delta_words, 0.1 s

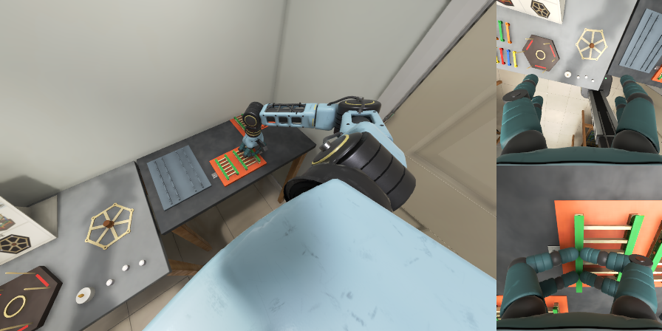R 21 608 469, 0 100 0, -84 0 -55, 1, tips 19 -8 108, 19 9 108, -19 8 108, -19 -9 108. L -520 252 77, 0 100 0, 69 0 73, 112, tips 19 66 131, 19 -66 131, -19 -66 131, -19 66 131. Base. Head -47 57. Camera 1432, 0 84 55, 100 0 0

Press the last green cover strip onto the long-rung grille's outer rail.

R down 5 near 1 tipaway 0 close 1t500502499i500498499m500497498r500502499 L right 0 B500500500 E500500
